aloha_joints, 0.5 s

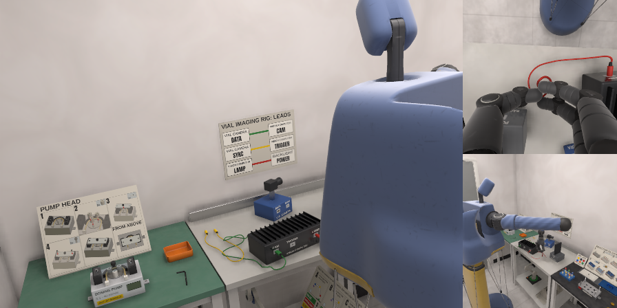R joints 101 66 -119 131 -73 -9 78, 514 -384 115, 0 0 -100, 26 97 0, 0, tips 0 -7 159, 15 6 160, -15 6 160. Torso joints 824. Base. Camera -505 833 860, 81 -52 -29, -56 -82 -11
[1.759, 1.160, -2.082, 2.294, -1.269, -0.166, 1.353, 0.00, 0.000, -0.007, 0.159, 0.015, 0.006, 0.160, -0.015, 0.006, 0.160, 0.824, 0.000, 0.000, 0.000]

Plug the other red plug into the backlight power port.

[1.852, 1.196, -2.083, 2.368, -1.320, -0.176, 1.399, 0.00, 0.000, 0.001, 0.153, 0.015, -0.002, 0.155, -0.015, 0.000, 0.156, 0.821, 0.000, 0.000, 0.000]
